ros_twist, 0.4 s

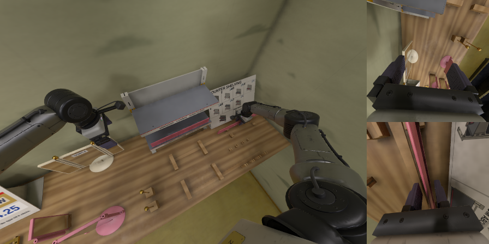R 380 -683 45, 0 1 -100, 99 -13 0, 30. L 556 76 419, 0 -6 -100, -99 14 -1, 94. Head -35 58. Camera 217 -39 840, 43 -30 -85, -57 -82 0

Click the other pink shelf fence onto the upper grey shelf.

right_twist: {linear: {x: 0.000, y: 0.000, z: -0.010}, angular: {x: 0.00, y: 0.00, z: 0.00}}
right_gripper: {position: 0.030}
left_twist: {linear: {x: 0.000, y: 0.000, z: 0.000}, angular: {x: 0.00, y: 0.00, z: 0.00}}
left_gripper: {position: 0.094}
head: {pan: 0.00, tilt: 0.00}
